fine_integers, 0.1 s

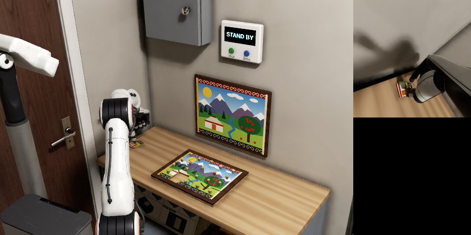R 739 414 53, 4 2 -100, 90 42 5, 10, tips 21 44 177, 22 89 178, 9 62 105, -14 57 94, -30 55 85. Base. Camera -583 -567 952, 78 44 -45, 47 -88 -5
73901,41405,5292,16707,26274,604,1000,2128,4416,17700,2219,8925,17780,910,6167,10535,-1368,5714,9354,-3021,5544,8484,0,0,0

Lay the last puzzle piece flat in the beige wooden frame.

73894,41335,3642,16731,26281,604,366,2127,5016,17600,2219,8525,17780,903,6161,10540,-1377,5651,9381,-2948,5550,8495,-3,-1,0
